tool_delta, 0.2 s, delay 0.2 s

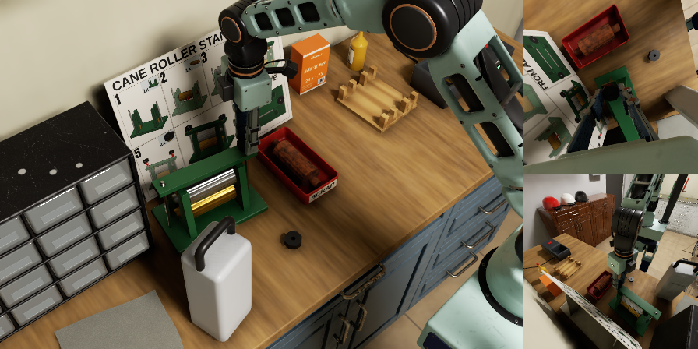R -18 873 808, 0 100 0, 42 0 -91, 34. Base. Camera 1876, 1 77 63, 100 -1 0

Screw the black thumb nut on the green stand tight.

R500501500500500518466 B500500500
